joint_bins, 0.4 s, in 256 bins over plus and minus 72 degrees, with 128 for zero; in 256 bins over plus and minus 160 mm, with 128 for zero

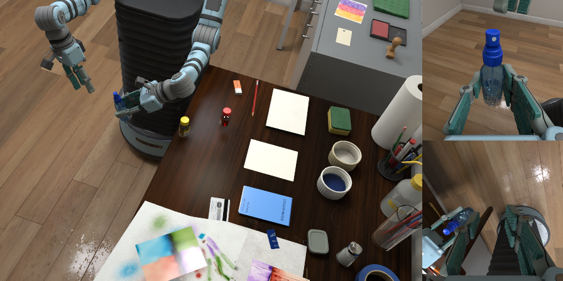R joints 64 -9 45 12 -107 -146, 546 -70 816, 0 28 -96, -36 -89 -26, 44. L joints 38 2 60 -125 82 -72, 537 46 747, 24 -79 -57, -95 -32 4, 33. Torso joints 217. Camera 1280 483 1712, -60 -11 -79, -31 95 11

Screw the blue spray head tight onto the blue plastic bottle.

133 126 122 126 129 103 93 137 113 108 113 118 115 0 128
